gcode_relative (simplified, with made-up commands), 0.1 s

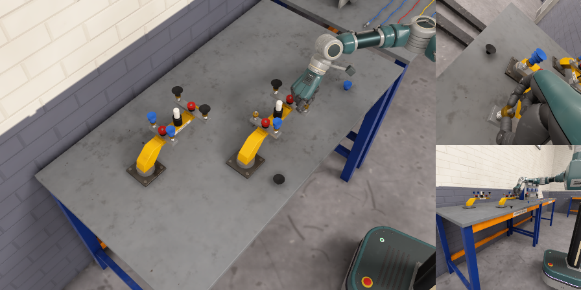R 595 -47 987, -1 3 -100, 24 97 3, 8, tips 17 30 107, 18 61 108, 7 45 62, -10 43 56, -22 41 51. Base. Camera 373 950 2155, 29 -50 -82, -88 -48 -2

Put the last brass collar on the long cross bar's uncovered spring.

G91 G1 X0.7 Y-0.5 Z1.0 A0.0 B0.0 C0.0 S11.2
M100 (thumb) 0.1 -1.4 0.2
M100 (index) 0.8 1.5 0.0
